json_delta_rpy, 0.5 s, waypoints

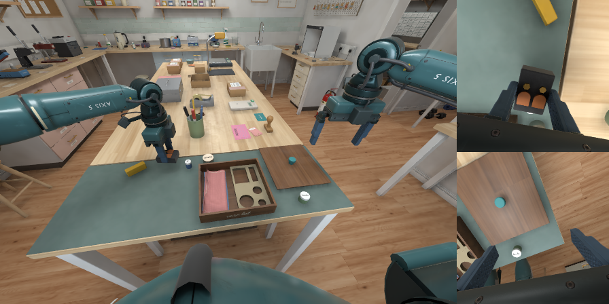R 425 -370 165, 0 -1 -100, -19 -98 1, 110. L 547 131 76, 0 0 -100, 98 -18 0, 46. Base. Camera 112 -13 437, 75 -12 -66, -16 -99 0

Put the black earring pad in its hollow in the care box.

{"right": {"position": {"x": 0.0, "y": -0.2, "z": -0.5}}, "left": {"position": {"x": -35.9, "y": -99.0, "z": 9.4}, "rotation": {"roll": 0.2, "pitch": 0.4, "yaw": -32.5}, "grip": 0.32}, "base": {"forward": -0.1, "left": 0.0, "turn_left": 0.0}}
